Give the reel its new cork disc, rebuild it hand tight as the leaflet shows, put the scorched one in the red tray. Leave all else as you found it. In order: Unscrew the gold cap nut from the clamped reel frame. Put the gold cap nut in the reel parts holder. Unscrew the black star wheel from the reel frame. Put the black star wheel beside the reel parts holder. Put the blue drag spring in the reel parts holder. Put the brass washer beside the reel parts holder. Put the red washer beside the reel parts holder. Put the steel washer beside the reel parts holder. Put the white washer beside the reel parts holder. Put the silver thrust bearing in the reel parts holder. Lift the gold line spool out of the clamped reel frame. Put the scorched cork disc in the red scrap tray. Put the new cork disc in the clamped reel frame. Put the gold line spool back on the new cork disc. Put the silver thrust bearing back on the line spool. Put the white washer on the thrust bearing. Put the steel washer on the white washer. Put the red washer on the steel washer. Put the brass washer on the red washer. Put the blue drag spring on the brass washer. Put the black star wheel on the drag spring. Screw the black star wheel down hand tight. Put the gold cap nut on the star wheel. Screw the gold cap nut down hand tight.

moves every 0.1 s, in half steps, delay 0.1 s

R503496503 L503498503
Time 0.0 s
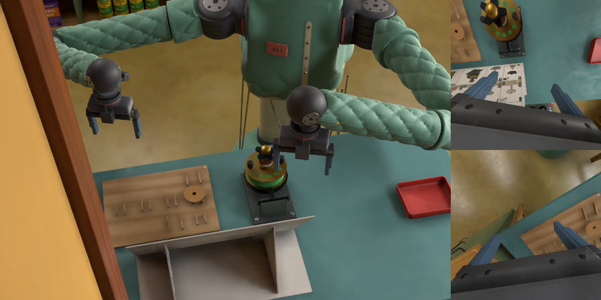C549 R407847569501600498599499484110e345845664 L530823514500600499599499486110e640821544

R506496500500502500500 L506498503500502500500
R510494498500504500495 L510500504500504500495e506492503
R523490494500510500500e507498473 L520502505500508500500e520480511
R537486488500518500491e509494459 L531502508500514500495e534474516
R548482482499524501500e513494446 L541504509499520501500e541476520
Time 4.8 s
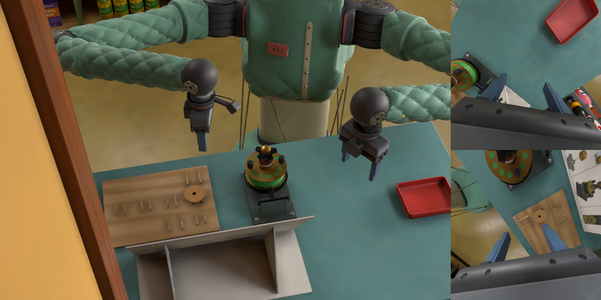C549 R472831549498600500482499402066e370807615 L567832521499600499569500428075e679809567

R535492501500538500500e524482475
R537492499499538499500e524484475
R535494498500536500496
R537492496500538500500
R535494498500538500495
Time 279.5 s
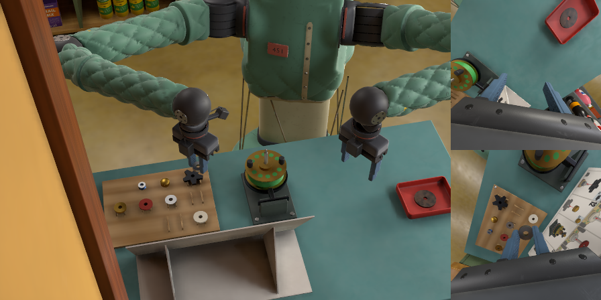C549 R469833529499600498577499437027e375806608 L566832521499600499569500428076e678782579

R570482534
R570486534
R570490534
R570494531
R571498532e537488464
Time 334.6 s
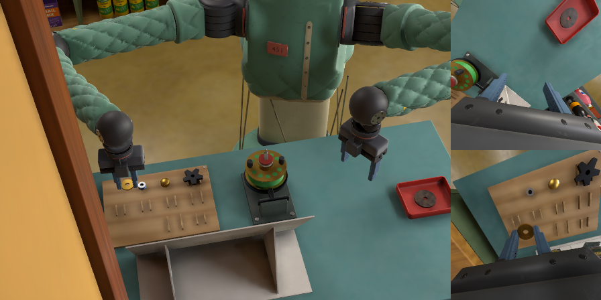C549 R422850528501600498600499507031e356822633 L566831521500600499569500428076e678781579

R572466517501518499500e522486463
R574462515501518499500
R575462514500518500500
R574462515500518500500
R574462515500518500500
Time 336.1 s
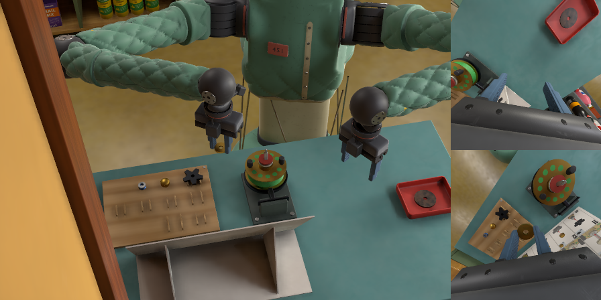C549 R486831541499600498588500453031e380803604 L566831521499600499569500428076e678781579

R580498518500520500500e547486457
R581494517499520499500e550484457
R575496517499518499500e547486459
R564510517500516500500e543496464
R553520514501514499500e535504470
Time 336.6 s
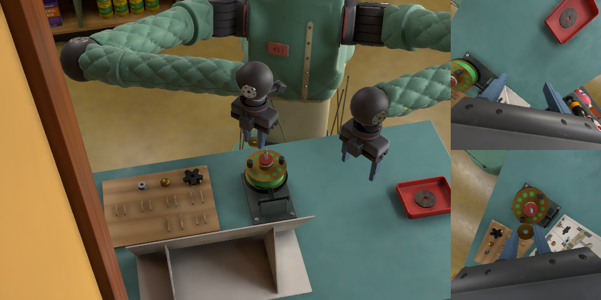C549 R505832545499600498579500439031e392797594 L567832521499600499569500428076e678781579

R530528509
R511528505499502499500
R500520503
R499510501
hold
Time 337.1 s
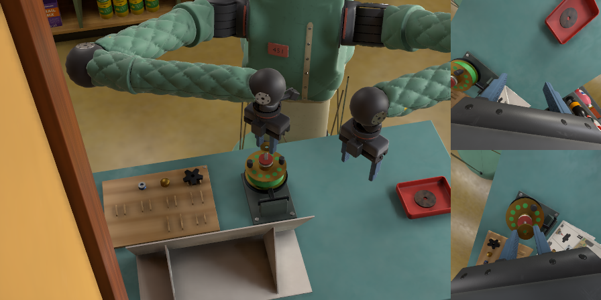C549 R509838545499600498577499436031e394800591 L566831521499600499569500428076e678782579

hold
hold
R497498503
hold
hold
hold
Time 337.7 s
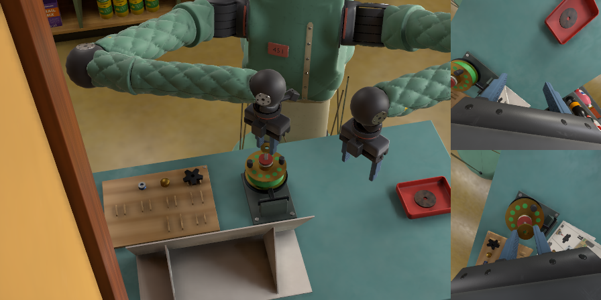C549 R509838545499600498577499436031e394800591 L567832521499600499569500428076e678782579

hold
hold
R497496503
R494498503
hold
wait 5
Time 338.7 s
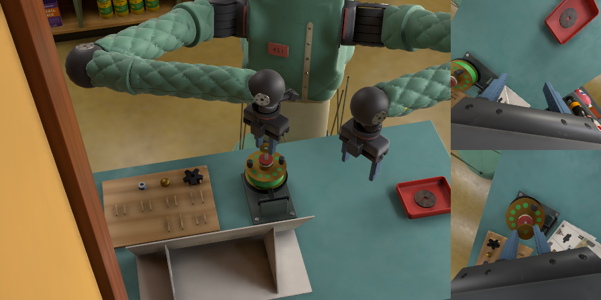C549 R509839545499600498577499436031e394800591 L566832521499600499569500428076e678782579

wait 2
R499498504
R499500504
R499504504
R499508501
R499510501
R499510504
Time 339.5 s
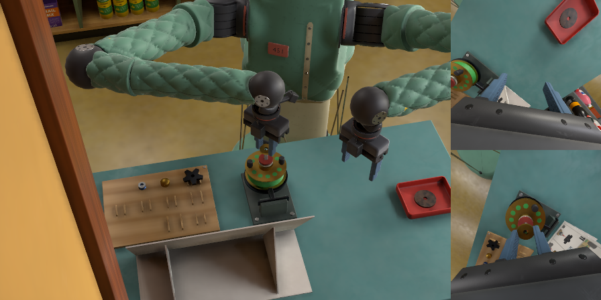C549 R509841546499600498577499437031e394801591 L566832521499600499569500428076e678782579

R499512504
R500512503
R499510501
R497510503
R497512503
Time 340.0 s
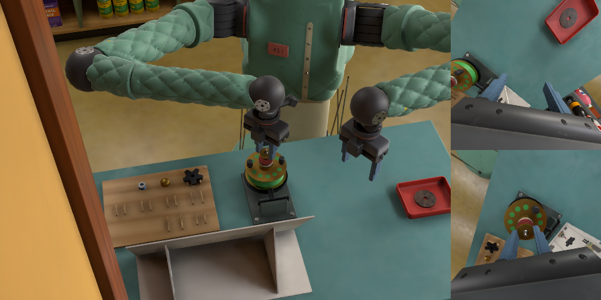C549 R509845546499600498577499436031e393803591 L567832521499600499569500428076e678782579

R497512503
R497510503
R497508503
R499506501
R499504501
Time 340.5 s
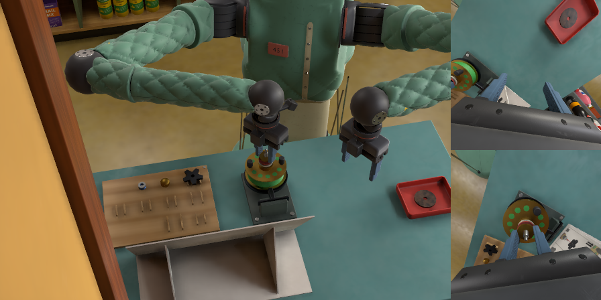C549 R509848546499600498577499437031e393805590 L567832521499600499569500428076e678782579

Re503502497
R497500503
hold
R499500501
hold
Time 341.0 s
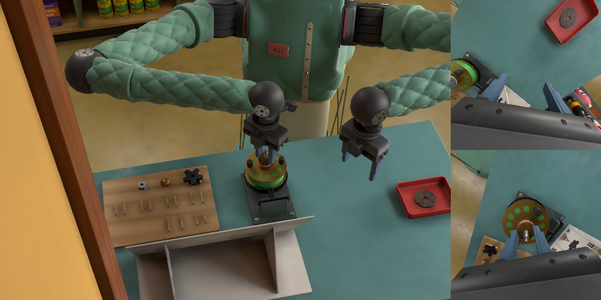C549 R509849546499600498577499437031e393805591 L567831521499600499569500428076e678782579

R500498503
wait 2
R499498501500500500514
R499498501500500500512
hold
R499498504
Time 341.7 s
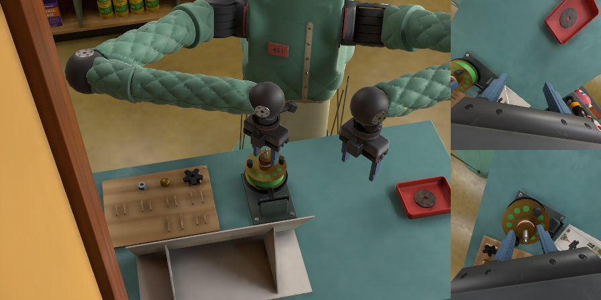C549 R509849546499600498577499436043e393805590 L567832521499600499569500428076e678782579

hold
hold
hold
R499492501
R499486501
R499478501
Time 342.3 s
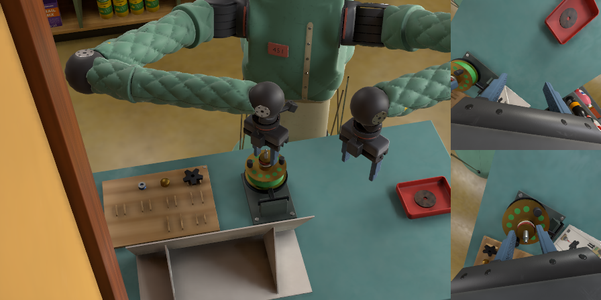C549 R509848546499600498577499436043e393804591 L566832521499600499569500428076e678782579

R499470501
R499458501
R497450503
R483448503
R462452502500500500503e481488520
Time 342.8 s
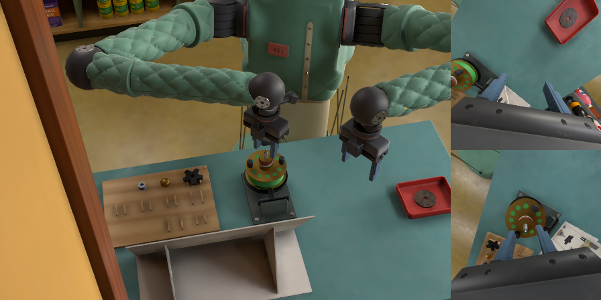C549 R508837546499600498577499436043e393800592 L567832521499600499569500428076e678782579

R439472503e464500532
R425488503500500500496e453514538
R418498502500500500495e450524541
R418496502500500500495e451524542
R419498503500500500497e454524542
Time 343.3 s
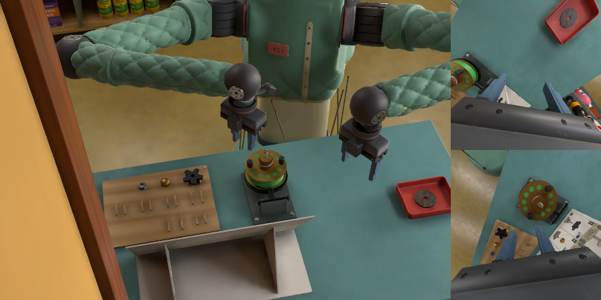C549 R488833546500600498577499437041e380802604 L566832521499600499569500428076e678782579

R419500503e454524542
R419504503e458524540
R422506503500500500497e463524542
R422510503e466528542
R424514502e467528540
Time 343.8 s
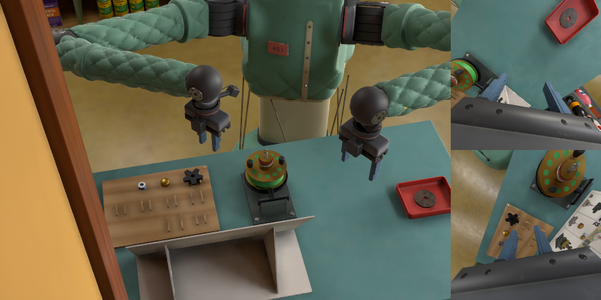C549 R468835546500600498577499437034e367807618 L566832521499600499569500428076e678782579

R424522502e467528540
R424530502
R428532503
R431534500
R431534500
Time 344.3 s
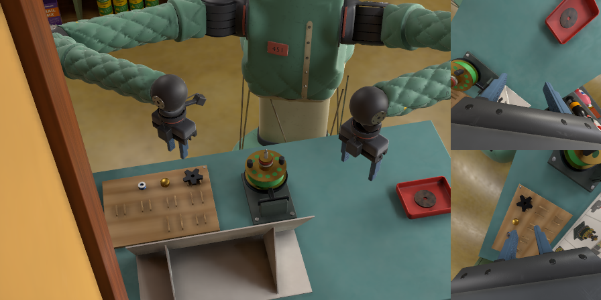C549 R446844546500600498577499437034e358815631 L566831521499600499569500428076e678781579

R429532501
R429534501e481522537
R432538501e482520536
R441544501
R452552501
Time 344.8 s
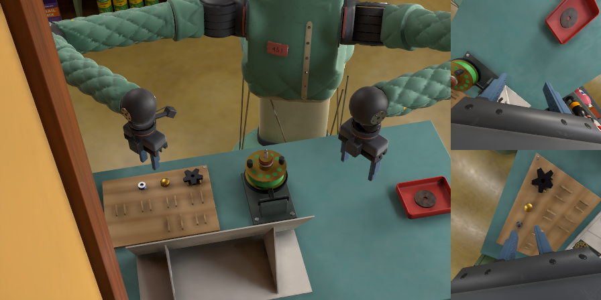C549 R428854546500600498577499437034e351822644 L566831521499600499569500428076e678781579

R470556502
R486554500
R497554503
R503550503
R504542504
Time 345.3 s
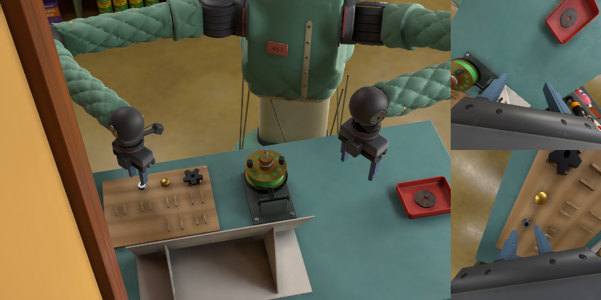C549 R422870546500600498577499436034e350829648 L566831521499600499569500428076e678781579

R503528503e504506490
R503516503
R504508501
hold
R503500500
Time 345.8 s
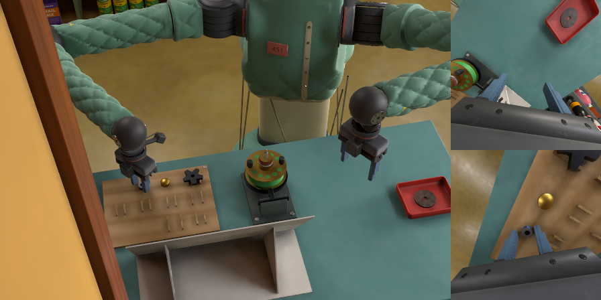C549 R422876546500600498577499436034e349830648 L566831521499600499569500428076e678781579

hold
R503498503
hold
hold
hold
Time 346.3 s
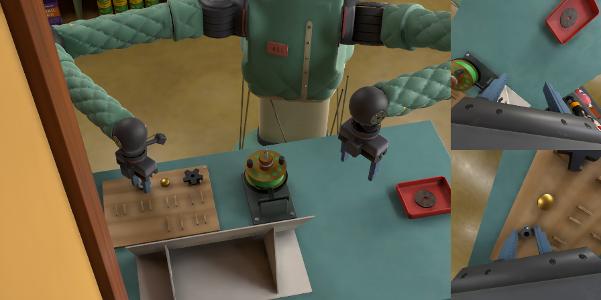C549 R423877546500600498577499436034e349830648 L566831521499600499569500428076e678781579

hold
hold
R506496500
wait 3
R503494503
R504494501500500500495
hold
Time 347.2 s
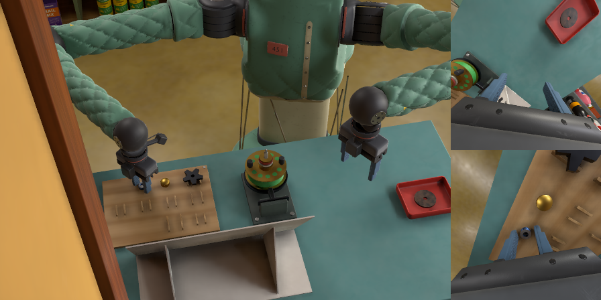C549 R423876546500600498577499437034e350830647 L566831521500600499569500428076e678781579

hold
R503496503500500500495
hold
R501496501499500501495
hold
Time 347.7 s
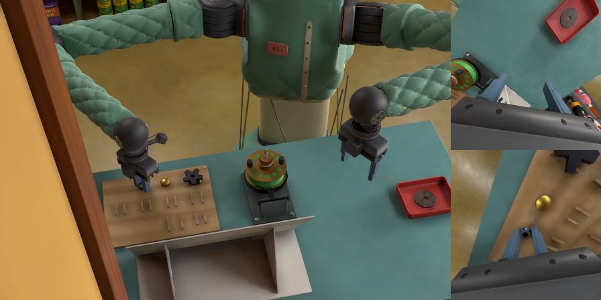C549 R423876546500600498577499437019e350830647 L566831521500600499569500428076e678781579

R501496501500500500495
hold
hold
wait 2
R503492503
R501486501
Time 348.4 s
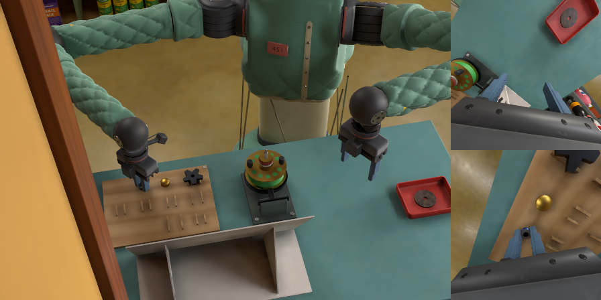C549 R423876546500600498577499437019e350829647 L566831521499600499569500428076e678781579

R501476501
R501466501
R503454503
R504444501
R508438500e508478483
